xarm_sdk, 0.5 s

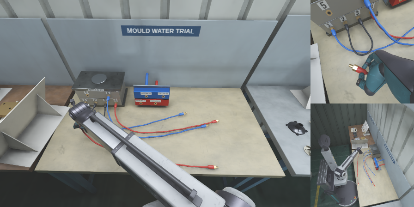R 483 608 98, -13 73 -67, 53 -52 -67, 0, tips 17 36 105, 19 60 103, 7 33 70, -8 28 65, -17 31 56. Base. Camera 32 175 822, 66 1 -75, 2 -100 0
arm.set_servo_cartesian([483.5, 608.3, 97.8, -134.9, -18.4, 27.7])
arm.set_gripper_position(0)
arm.move_thumb(16.8, 35.9, 105.1)
arm.move_index(19.2, 60.5, 103.0)
arm.move_middle(6.9, 32.7, 69.9)
arm.move_ring(-8.1, 28.5, 64.5)
arm.move_little(-16.7, 30.7, 55.9)
base.move(0.0, 0.0, 0.0)

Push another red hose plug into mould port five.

arm.set_servo_cartesian([544.5, 623.1, 107.9, -122.0, -13.4, 8.0])
arm.move_thumb(20.9, 60.4, 82.1)
arm.move_index(23.4, 40.1, 88.5)
arm.move_middle(6.9, 32.9, 69.8)
arm.move_ring(-8.2, 28.6, 62.8)
arm.move_little(-16.2, 30.7, 56.7)
